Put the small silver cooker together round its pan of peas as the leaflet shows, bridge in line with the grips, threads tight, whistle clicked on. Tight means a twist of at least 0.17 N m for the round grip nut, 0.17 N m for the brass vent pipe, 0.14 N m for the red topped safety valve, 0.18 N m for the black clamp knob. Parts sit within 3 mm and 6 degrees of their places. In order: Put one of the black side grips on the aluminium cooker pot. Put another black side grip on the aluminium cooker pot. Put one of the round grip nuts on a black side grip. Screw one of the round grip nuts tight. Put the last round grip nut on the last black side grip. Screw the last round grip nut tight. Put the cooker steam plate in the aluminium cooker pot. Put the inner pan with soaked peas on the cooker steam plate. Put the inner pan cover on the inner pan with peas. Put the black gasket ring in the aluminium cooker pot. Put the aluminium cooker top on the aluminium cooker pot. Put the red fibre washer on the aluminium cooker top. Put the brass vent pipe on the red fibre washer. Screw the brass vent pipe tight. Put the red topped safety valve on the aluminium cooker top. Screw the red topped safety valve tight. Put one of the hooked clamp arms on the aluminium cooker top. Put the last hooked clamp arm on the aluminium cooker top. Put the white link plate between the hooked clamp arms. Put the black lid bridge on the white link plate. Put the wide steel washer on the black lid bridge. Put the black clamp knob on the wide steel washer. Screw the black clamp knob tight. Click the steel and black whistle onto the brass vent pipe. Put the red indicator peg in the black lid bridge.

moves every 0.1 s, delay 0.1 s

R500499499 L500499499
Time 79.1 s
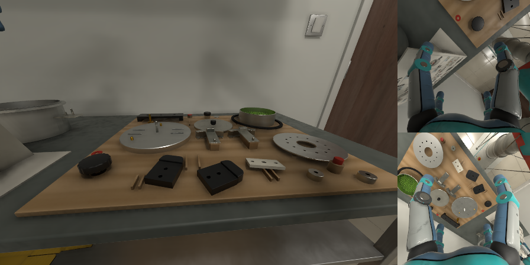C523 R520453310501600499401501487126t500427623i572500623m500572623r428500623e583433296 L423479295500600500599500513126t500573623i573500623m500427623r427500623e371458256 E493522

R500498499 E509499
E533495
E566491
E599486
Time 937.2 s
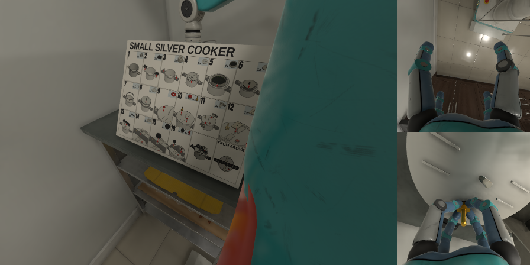C539 R495541399502600500426501433013t500487622i513500622m500513622r486500622e552464361 L413534192500600499587501550126t500573623i573500623m500427623r427500623e405466122 E440538

R499497499501505501500
R499497499501505501500
R499497499500504500500m500474481
R499497499500503500500
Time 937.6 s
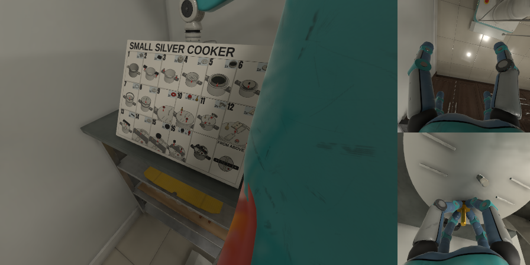C539 R495541399501600500422501437012t500488622i513500622m500513622r487500622e552464361 L413534192499600499587501550126t500573623i573500623m500427623r427500623e405466122 E440538

R499497499500503501500
R499497499500503501500
hold
R499497499500502500500
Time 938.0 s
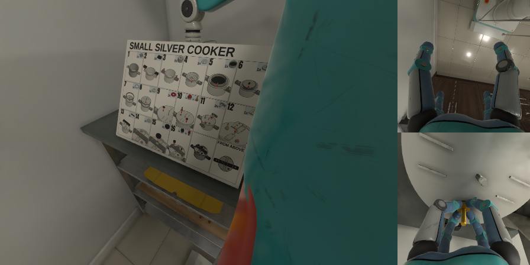C539 R495541399501600500420501440012t500488622i513500622m500513622r487500622e552464361 L413534192499600499587501550126t500573623i573500623m500427623r427500623e405466122 E440538

R500497499501504500500
R500497499501505500500
R500497499500505500500
R500497499500505500500
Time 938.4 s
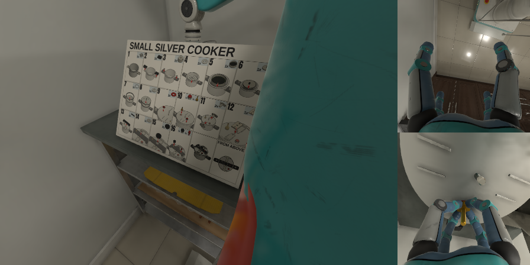C539 R495541399501600500417501444012t500488622i513500622m500512621r487500622e552464361 L413534192500600499587501550126t500573623i573500623m500427623r427500623e405466122 E440538

R500497499500504500500
R500497499500503500500
hold
R500497499500502500500
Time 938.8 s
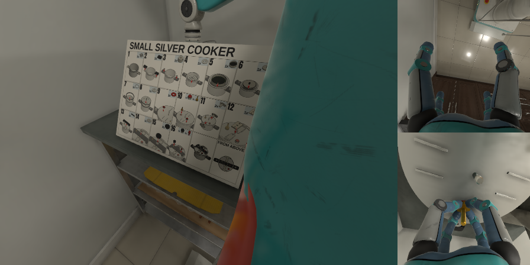C539 R495541399502600500415501448012t500488622i513500622m500512621r487500622e552464361 L413534192500600499587501550126t500573623i573500623m500427623r427500623e405466122 E440538

hold
R500497499500502501500
R500497499500504501500
R500497498500505500500
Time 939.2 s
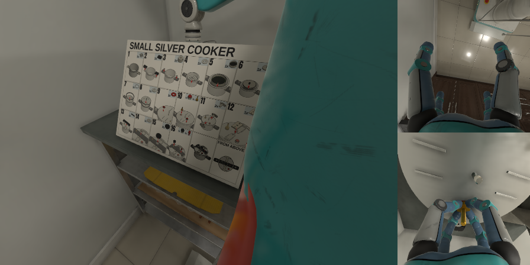C539 R495541399501600500414501450011t500488622i513500622m500512621r487500622e552464361 L413534192500600499587501550126t500573623i573500623m500427623r427500623e405466122 E440538

R500497498500505500500
R500497498500505500500
R500497499500504500500
R500498499500499500500
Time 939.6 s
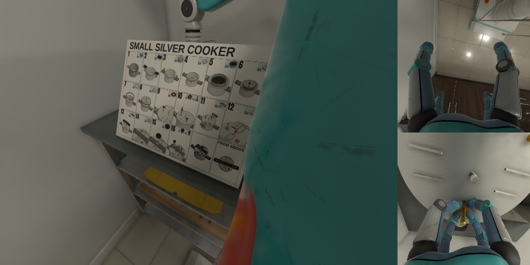C539 R495541399502600500411501455011t500488622i512500622m500512621r486500622e552464361 L413534192500600499587501550126t500573623i573500623m500427623r427500623e405466122 E440538

hold
hold
hold
hold
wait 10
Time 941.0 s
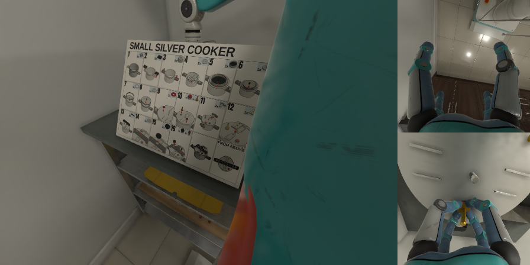C539 R495541399502600500411501454011t500488622i512500622m500512621r487500622e552464361 L413534192500600499587501550126t500573623i573500623m500427623r427500623e405466122 E440538

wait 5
Rt500515491i478500485m500481487r522500486
Rt500505497i492500496m500493496r508500496
Rt500499500i501500500m500501500r499500500
Rt500498500i502500500m500502500r498500500
Rt500497500i504500500m500504500r496500500
Rt500496500i505500500m500504500r495500500
Rt500491500i509500500m500509501r492500500
Rr493500501
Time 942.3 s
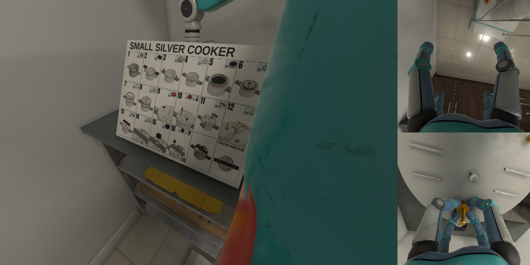C539 R494541399502600500411501454019t500483622i516500622m500515621r483500622e552464361 L413534192500600499587501550126t500573623i573500623m500427623r427500623e405466122 E440538

Ri506500501
Rt500498501m500504501
hold
Ri501500500r499500500
hold
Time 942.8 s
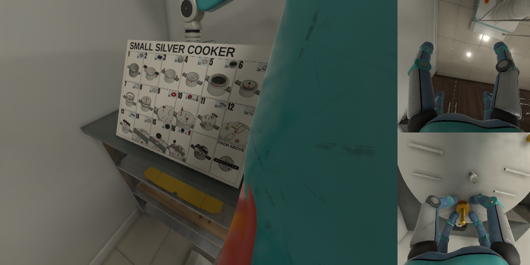C539 R495541399502600500411501454035t500476623i524500623m500524623r476500623e552464361 L413534192500600499587501550126t500573623i573500623m500427623r427500623e405466122 E440538

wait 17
R501494500
R501489500
R501485500500501500500
R501482500500502500500
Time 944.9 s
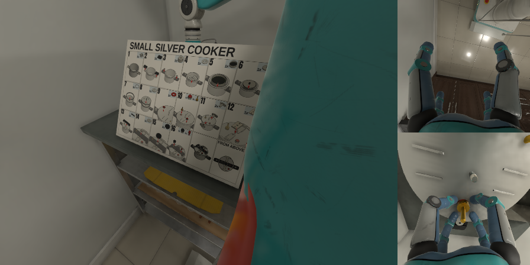C539 R495539399502600500411501454035t500476623i524500623m500524623r476500623e553463361 L413534192500600499587501550126t500573623i573500623m500427623r427500623e405466122 E440538

R502480500500502501500
R503480500500502501500
R506480499500505500500
R509481498500507500500
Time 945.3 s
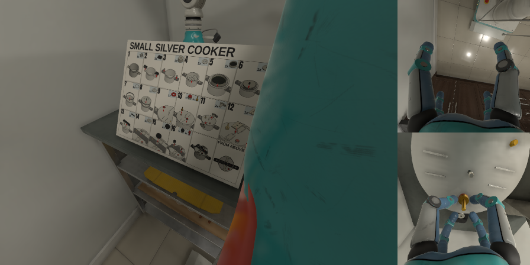C539 R495532399501600500410501457035t500476623i524500623m500524623r476500623e555460361 L413534192500600499587501550126t500573623i573500623m500427623r427500623e405466122 E440538

R511484497500508500500
R511487497500508500500
R511490497500507500500
R509493498500505500500
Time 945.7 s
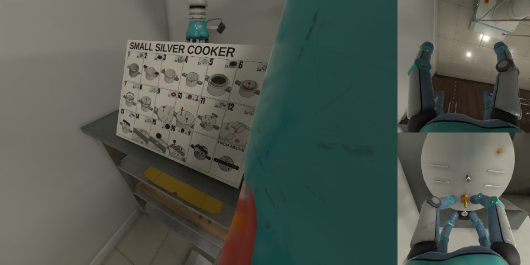C539 R499525398501600500406501467035t500476623i524500623m500524623r476500623e559457359 L413534192500600499587501550126t500573623i573500623m500427623r427500623e405466122 E440538

R506496499500503500500
hold
hold
hold
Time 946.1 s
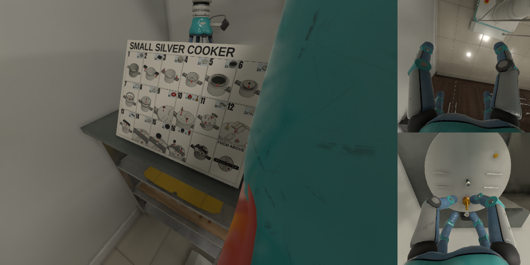C539 R502524398501600500404501472035t500476623i524500623m500524623r476500623e562455359 L413534192500600499587501550126t500573623i573500623m500427623r427500623e405466122 E440538

hold
B499500500
B495500500
B490500500
B484500502
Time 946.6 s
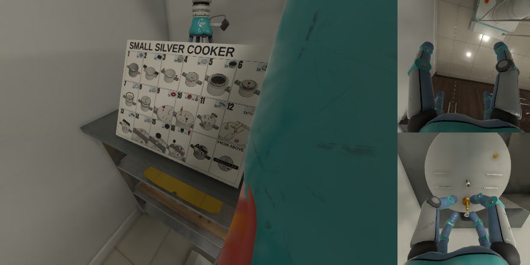C539 R502524397501600500404501472035t500476623i524500623m500524623r476500623e562455358 L414534192500600499587501550126t500573623i573500623m500427623r427500623e406466122 E440538

B479500503
B474499505
B468499506
B463499506
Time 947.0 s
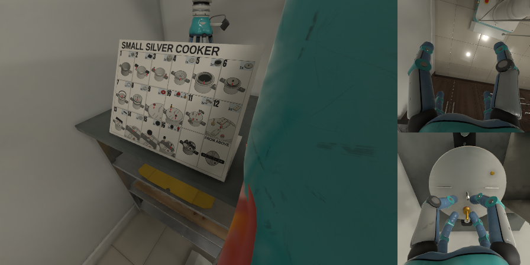C538 R504522399501600500404501472035t500476623i524500623m500524623r476500623e564454360 L416532193500600499586501550126t500573623i573500623m500427623r427500623e408464123 E440538

B458499507
B453499507
B449499507
B445498507
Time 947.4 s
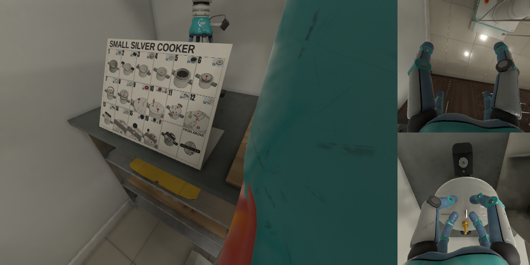C538 R502525397501600500404501470035t500476623i524500623m500524623r476500623e563456359 L417535190500600499586501551126t500573623i573500623m500427623r427500623e411466120 E440538

B442498507
B439499505
B435499505
B433499505
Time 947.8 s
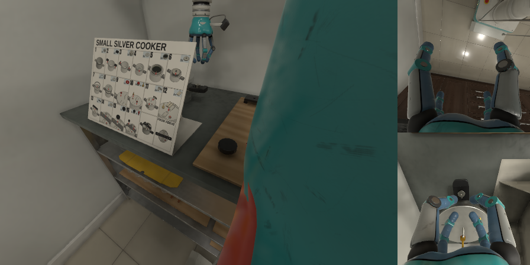C538 R508523394501600500404501471035t500476623i524500623m500524623r476500623e572454354 L422533189500600499586501551126t500573623i573500623m500427623r427500623e418464116 E440538

L501499499 B430499505
B428499505
B427499504
B427499504
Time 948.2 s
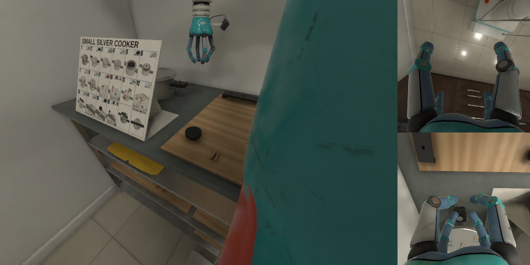C538 R505525396501600500404501472035t500476623i524500623m500524623r476500623e565456357 L417535190500600499587501550126t500573623i573500623m500427623r427500623e409466120 E440538

B427499504
B426500503
B426500503
B427500504
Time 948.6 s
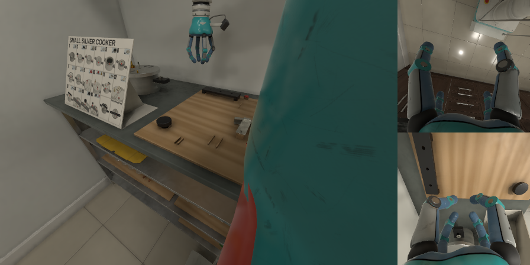C539 R506524396501600500404501472035t500476623i524500623m500524623r476500623e566455357 L418534191500600499587501550126t500573623i573500623m500427623r427500623e410466121 E440538

B428500504
B430500504
B432500505
B434500505
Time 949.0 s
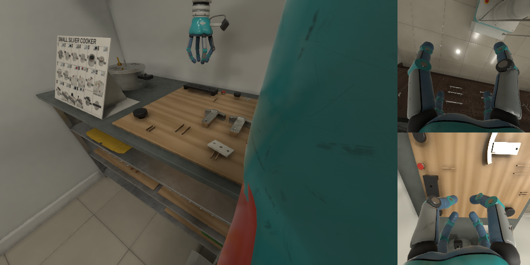C538 R504523397501600500404501471035t500476623i524500623m500524623r476500623e565454359 L418533191500600499586501551126t500573623i573500623m500427623r427500623e411465121 E440538

B437500505
B440500505
B444500505
B448499505
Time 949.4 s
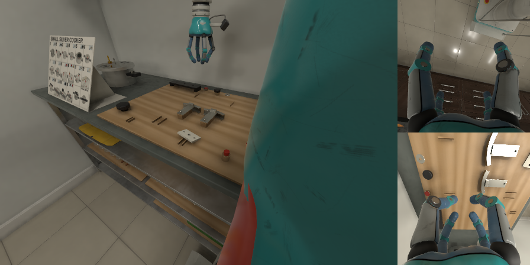C538 R502523394501600500404501471035t500476623i524500623m500524623r476500623e562454355 L416533187499600499586501551126t500573623i573500623m500427623r427500623e409464117 E440538

B451499506
B456500504
B461500503
B465500503
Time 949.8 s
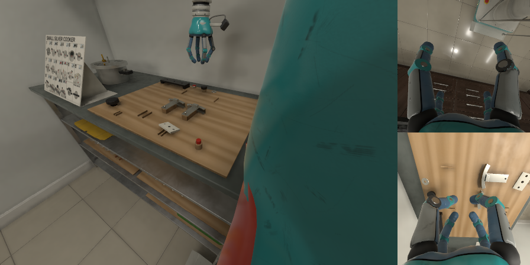C538 R503524398501600500404501472035t500476623i524500623m500524623r476500623e563455359 L415534193499600499587501550126t500573623i573500623m500427623r427500623e406466122 E440538

B471500503
B476500503
B481500503
B487500503
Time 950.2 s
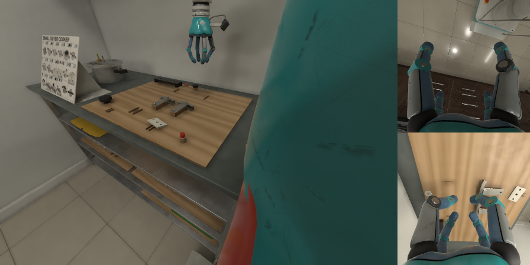C538 R503524398501600500404501472035t500476623i524500623m500524623r476500623e562455359 L414534193499600499587501550126t500573623i573500623m500427623r427500623e406466122 E440538

B493500503
hold
hold
hold
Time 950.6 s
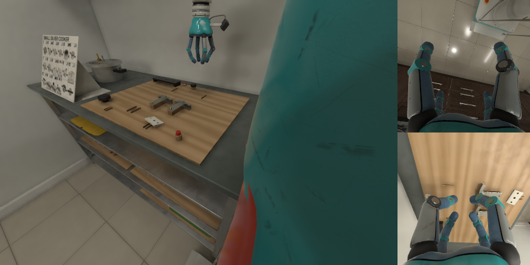C538 R497527401501600500404501472035t500476623i524500623m500524623r476500623e557458362 L409537195500600499587501550126t500573623i573500623m500427623r427500623e402468125 E440538

hold
hold
R500499500 L500499500
hold
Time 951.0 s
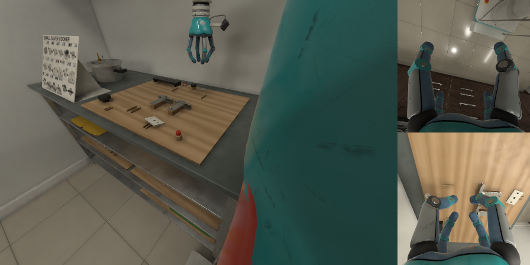C538 R497527401501600500404501472035t500476623i524500623m500524623r476500623e557458362 L409537195500600499587501550126t500573623i573500623m500427623r427500623e401468125 E440538

hold
hold
R500501491
R498504481
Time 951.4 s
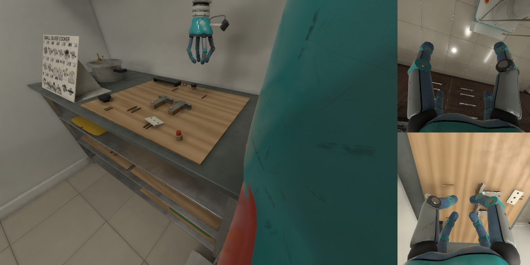C538 R497527401501600500404501472035t500476623i524500623m500524623r476500623e557458362 L409537195500600499587501550126t500573623i573500623m500427623r427500623e402468125 E440538

R496507471500501500500
R495509463
R494511459
R494512459500501500500
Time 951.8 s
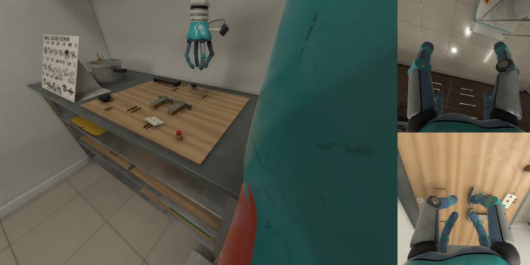C538 R496530389501600500404501473035t500476623i524500623m500524623r476500623e560457361 L409537195500600499587501550126t500573623i573500623m500427623r427500623e402468125 E440538

R493513459
R493513459499501500500
R492512459
R491511460
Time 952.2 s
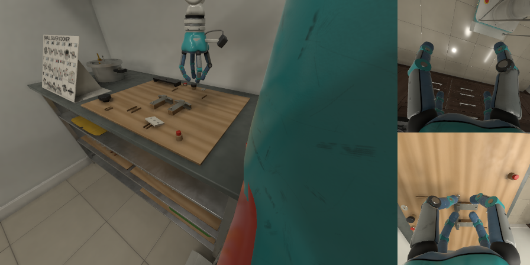C538 R492537371501600500403501474035t500476623i524500623m500524623r476500623e560458361 L409537195500600499587501550126t500573623i573500623m500427623r427500623e402468125 E440538

R491512459500501500500
R492514459
R491516461500501500500e482512506
R488518465499502500500
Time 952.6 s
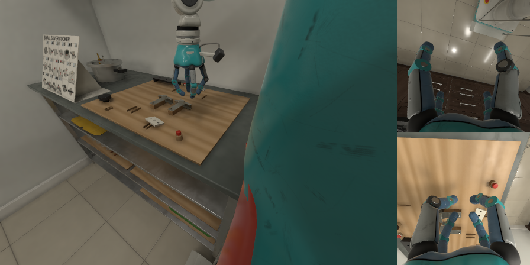C538 R488543353501600500403501475035t500476623i524500623m500524623r476500623e555462363 L409537195500600499587501550126t500573623i573500623m500427623r427500623e402468125 E440538

R487522468499502500500
R488526470500502500500
R490521476
R493513482
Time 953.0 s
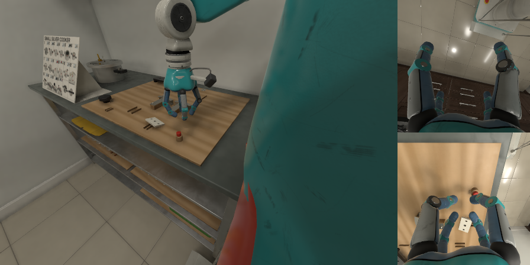C538 R483554339501600499403501478035t500476623i524500623m500524623r476500623e545472365 L409538195500600499587501550126t500573623i573500623m500427623r427500623e402469125 E440538

R496505491
hold
hold
hold
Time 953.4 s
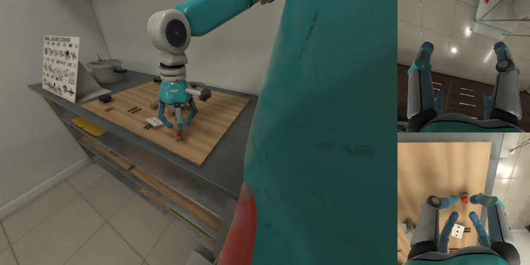C538 R481558335501600500402501478035t500476623i524500623m500524623r476500623e540477365 L409538195500600499587501550126t500573623i573500623m500427623r427500623e402469125 E440538

hold
R500499499t500501500i499500500m500499500r501500500
R500501500500501500500
R500503500
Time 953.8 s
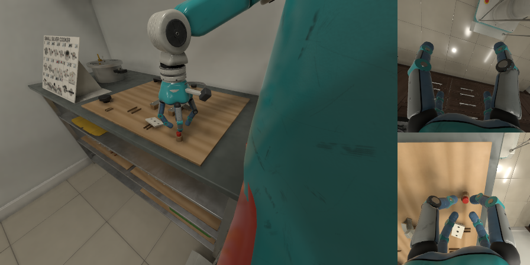C538 R481558334501600499402501478035t500476623i524500623m500524623r476500623e540477365 L409538195500600499587501550126t500573623i573500623m500427623r427500623e402469125 E440538

R499504499e495500500
R499505499
R499504500
R500504500
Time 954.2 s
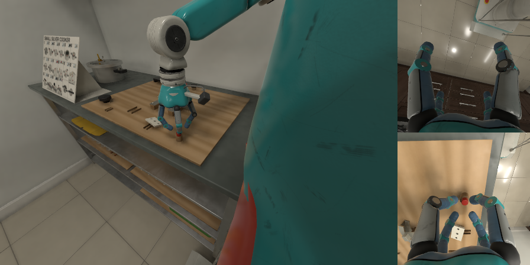C538 R480560334501600499402501479033t500477623i523500623m500523623r477500623e539477365 L409538195500600499587501550126t500573623i573500623m500427623r427500623e401469125 E440538

R500504500
R500504499
R500503500
R500503500
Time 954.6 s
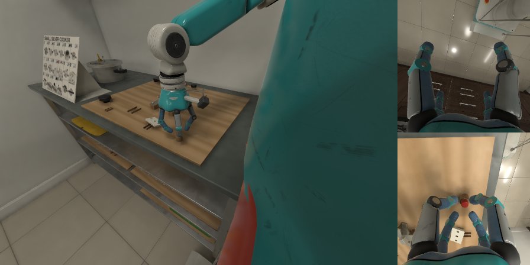C538 R480563334501600499402501479033t500477623i523500623m500523623r477500623e538479365 L409538195500600499587501550126t500573623i573500623m500427623r427500623e401469125 E440538

R501504500
R501504500
R500503501
R500503501
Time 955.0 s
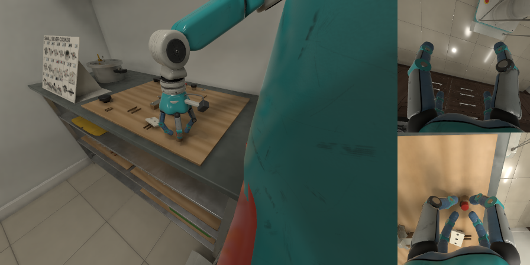C538 R480565335501600499402501479033t500477623i523500623m500523623r477500623e538480365 L409538195500600499587501550126t500573623i573500623m500427623r427500623e402469125 E440538

R500504500
R500505500
R500505500
R501504500
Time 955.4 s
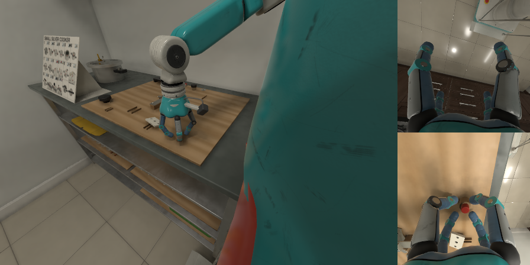C538 R480568335501600499402501479033t500477623i523500623m500523623r477500623e537482365 L409538195500600499587501550126t500573623i573500623m500427623r427500623e402469125 E440538

R501504499
R501503499
R501501499
hold
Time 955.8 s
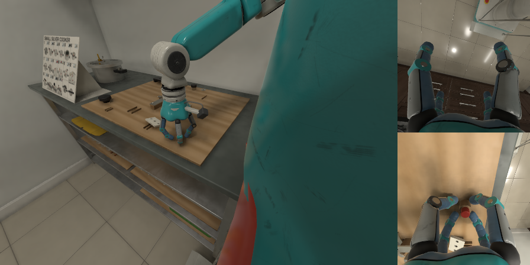C538 R480570335501600499402501479033t500477623i523500623m500523623r477500623e537483365 L409538195500600499587501550126t500573623i573500623m500427623r427500623e401469125 E440538

hold
R500498499
R499498499
hold
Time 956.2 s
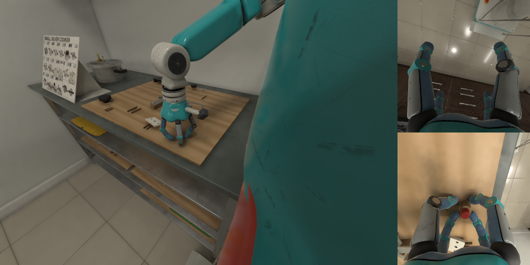C538 R480570335501600499402501479033t500477623i523500623m500523623r477500623e537483365 L409538195500600499587501550126t500573623i573500623m500427623r427500623e401469125 E440538

hold
hold
Rt500505500i495500500m500495500r504500500
hold
